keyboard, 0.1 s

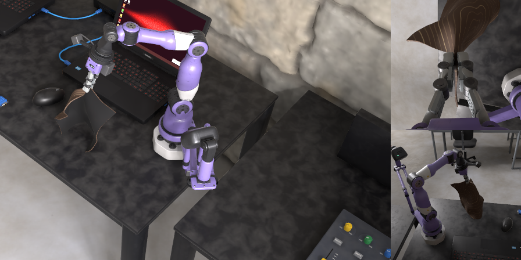R -168 1203 1258, -29 95 -6, 49 20 85, 4. Camera 2234, 9 73 68, 99 -12 0

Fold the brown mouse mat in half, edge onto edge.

> f1 s1 i2 q7 z3
